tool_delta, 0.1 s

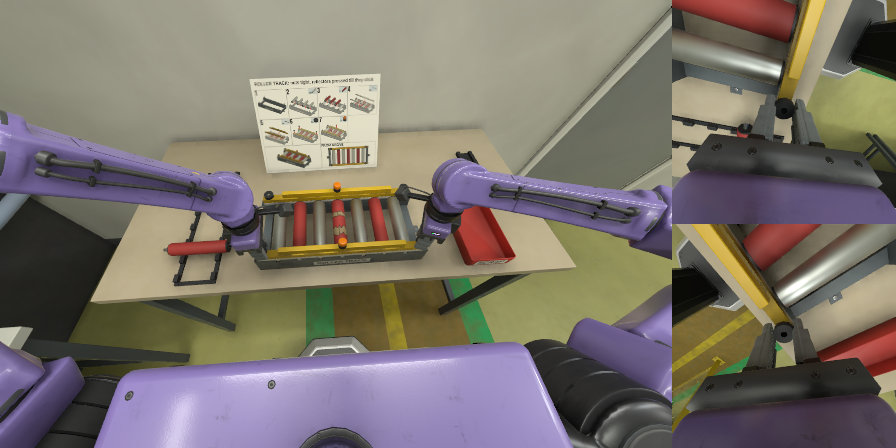R 221 506 277, 0 100 0, 32 0 95, 27. L -188 506 248, 0 100 0, 15 0 -99, 26. Base. Head -4 57. Camera 613, 0 84 54, 100 0 0

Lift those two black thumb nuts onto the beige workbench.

R501500501500500488473 L499500500500500488474 B500500500
